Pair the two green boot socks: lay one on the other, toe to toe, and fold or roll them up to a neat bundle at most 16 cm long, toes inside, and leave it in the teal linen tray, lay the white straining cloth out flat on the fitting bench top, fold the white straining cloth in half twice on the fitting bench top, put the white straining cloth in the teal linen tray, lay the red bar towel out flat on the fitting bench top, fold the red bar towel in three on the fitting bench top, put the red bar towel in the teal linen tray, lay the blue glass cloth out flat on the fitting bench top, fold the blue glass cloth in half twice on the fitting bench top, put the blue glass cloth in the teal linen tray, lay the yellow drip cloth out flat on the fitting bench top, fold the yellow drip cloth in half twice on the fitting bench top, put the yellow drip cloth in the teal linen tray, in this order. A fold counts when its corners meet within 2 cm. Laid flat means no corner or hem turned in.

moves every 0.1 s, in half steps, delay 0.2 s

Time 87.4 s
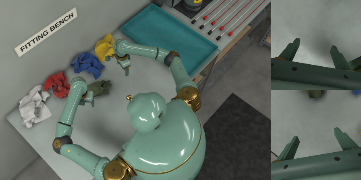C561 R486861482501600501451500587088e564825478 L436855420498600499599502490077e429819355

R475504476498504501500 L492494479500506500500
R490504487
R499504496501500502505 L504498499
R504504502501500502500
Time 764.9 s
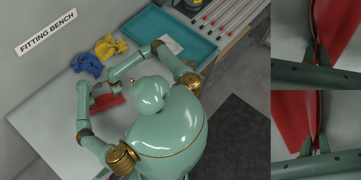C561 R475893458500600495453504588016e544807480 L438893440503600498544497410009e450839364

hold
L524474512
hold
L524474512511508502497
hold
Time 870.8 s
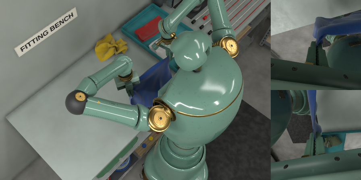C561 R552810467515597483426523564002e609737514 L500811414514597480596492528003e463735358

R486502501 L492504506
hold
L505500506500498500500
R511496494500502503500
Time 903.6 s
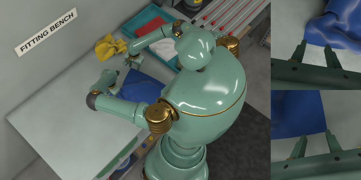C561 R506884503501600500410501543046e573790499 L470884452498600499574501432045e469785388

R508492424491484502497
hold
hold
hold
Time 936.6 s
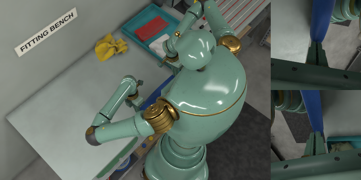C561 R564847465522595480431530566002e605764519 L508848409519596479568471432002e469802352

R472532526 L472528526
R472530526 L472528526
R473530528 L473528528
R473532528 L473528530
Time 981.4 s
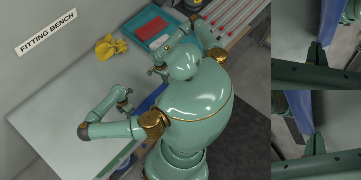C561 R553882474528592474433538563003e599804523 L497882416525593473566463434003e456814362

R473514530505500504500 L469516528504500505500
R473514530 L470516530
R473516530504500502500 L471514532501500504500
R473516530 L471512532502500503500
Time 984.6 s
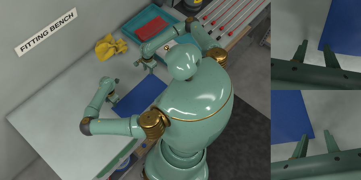C561 R528889499507600495428508568040e594807521 L471890441504600495570494429040e457817370

hold
hold
L505500496
hold
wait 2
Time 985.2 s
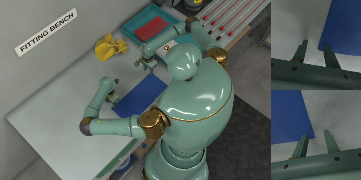C561 R528889499507600495427508568040e594807521 L470890441504600495570494429040e457817369

R505492496500500500504 L506490498
R506482495501500502500 L506478498500500503503
R508468494504500502500 L508466497501500504500
R508460491505500504500 L514458495502500503500
R512456489 L514454492
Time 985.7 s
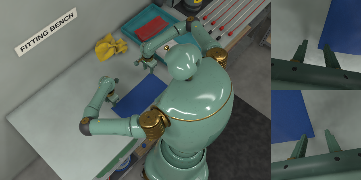C561 R528888499506600495428508569044e594806522 L470888441503600495571494429043e457816369

R515454486501498502504 L516452491501502502504
R518454481 L523450488
R522456479 L530450483500500503503
R528458474501500502500 L532454476
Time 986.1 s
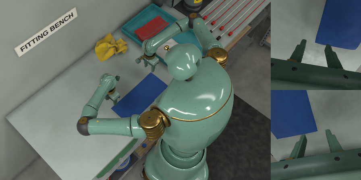C561 R530878497504600497428505569048e597800523 L472878440501600496571496429047e455810367

R534458472503500500504 L531458472
R537460470502500499500 L536460468
R536462465 L539460466500500500504
R538466464 L538466464
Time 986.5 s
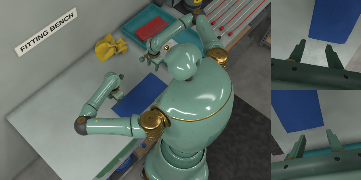C561 R535869493503600498427503569052e601794524 L478868435500600497571498429050e454804365

R538472464500500500503 L535472466
R532480469 L530478473
R522486476 L523484478
R514494485 L515492486
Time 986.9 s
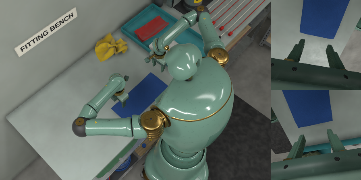C561 R542861486502600498427503569055e604789525 L485861428500600497571498429054e453799361

hold
hold
hold
hold
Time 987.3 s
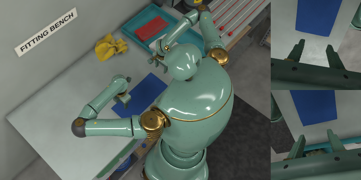C561 R545859483503600498427503569055e605787525 L487858425500600497571498429054e453797360

hold
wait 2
R491504502500494500500 L513506498501496502500
R478508504501488502504 L522512496501490502505
R467514510501482502500 L529518498501482502500
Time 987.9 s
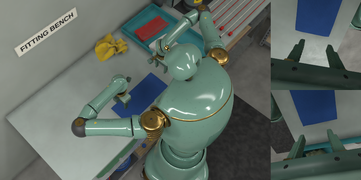C561 R545859483503600498427503569055e605787525 L487858425501600497571497429054e453797360

R460520513500476503500 L533522500501476502500
R451522515498472504500 L537524500500472503500
R445522514498470504500 L541524502500468503500
R447524513500468503500 L542524503501468502500
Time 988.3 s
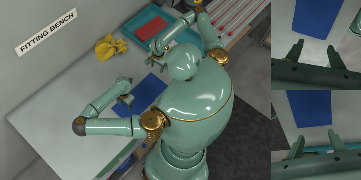C561 R538861486502600498419503559059e600790524 L492862424500600498579499439059e453799363

R450526510500466503500 L542524503502468503500
R455526504498468504500 L538524504501468504500e509532536
R459524498499468506504 L538524507500468503500
R461520492499468506500 L537524510501468502500
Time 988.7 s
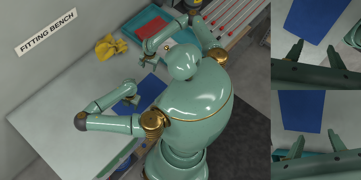C561 R526867489501600497407502538059e593795522 L499867425499600498591501459059e454802370

R461520484498466504497 L537524512501468502500
R463518478497466502500 L538524517504466502500
R469518476496466501500 L536520521504466502500
R471516472496464501500 L535518524504466502500
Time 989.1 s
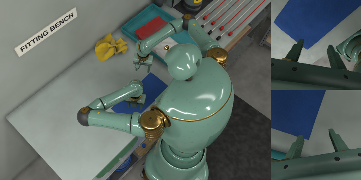C561 R517871488500600495401500514060e586801520 L506872427498600498598502482059e456806378

R472512469496464501500 L535518526504466502500
R474512469496466501500 L532516529506466501500
R477512470496466501500 L529514528506466501500
R480514467496466501500 L530516527504466502500
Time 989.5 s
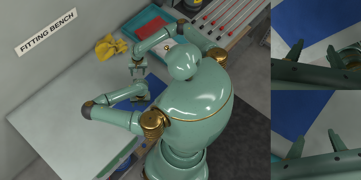C561 R510875483502600491401501487060e578805515 L512876432497600501600503508059e459808388

R485514464496464501500 L530518527504466502500
R488516464496464501500 L529516526506466501500
R491518464496464501500 L529516518504466499500
R498520464497464500500 L528520514503466500500
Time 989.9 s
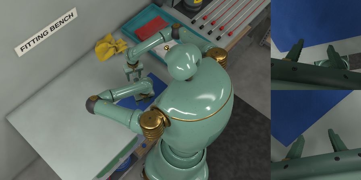C561 R505878478505599488407500463060e572809511 L518879439495600503594503534059e464811396

R505522464498464501500 L530524510501468502500
R510522460500466503500 L529526508500470500500
R514522462501472502500 L523526508500472500500
R515518466500478500500 L518520504500478500500
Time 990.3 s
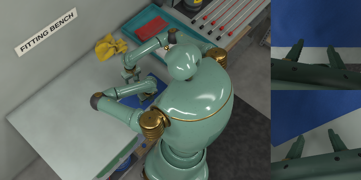C561 R503883472509599487420500440060e567814506 L522884442494600504582502557059e468813402

R512512473500484500500 L516514501500484500500
R508506484501490502500
hold
R504498495
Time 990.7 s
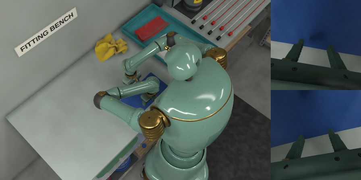C561 R505887466511599489430499428060e566817503 L526888444494600503571502570059e471816405

R504498495
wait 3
R503498498
hold
hold
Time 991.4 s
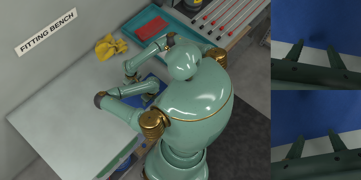C561 R505887466510599489432499427060e566818503 L526888444494600503571502570059e472817404

hold
R502502493 L508504497500500503500
R502508493 L508508497
R501510494 L509510496
R499510496 L508510494500498500500
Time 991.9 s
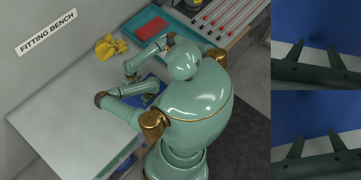C561 R505888466510599489431499427060e566818503 L526888444494600503571502570059e472817405

R501508494 L509508496
R502508493 L508508497
L508506497500500503500
hold
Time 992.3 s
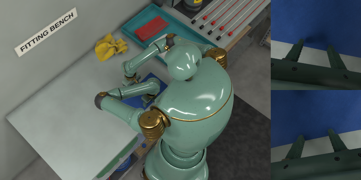C561 R504890466510599489431499427060e565819502 L526890443494600504570502571059e472818405

R504498495
hold
hold
R504502492 L506506498
R502506493 L505510496500500500500
